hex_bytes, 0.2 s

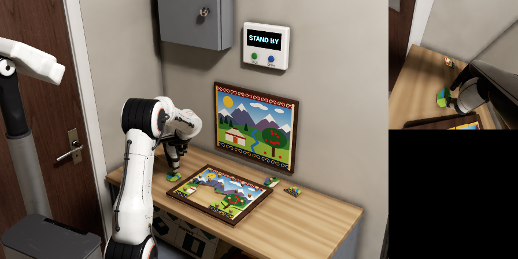R -127 896 1475, -2 100 4, -38 -5 92, 10, tips 21 44 176, 22 89 178, 9 61 106, -14 57 94, -30 55 85. Base. Camera 952, -2 45 90, 100 5 0

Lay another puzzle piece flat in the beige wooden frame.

8107EB8B6800800800F098008198008027E4805800800800800800800800800800800800800
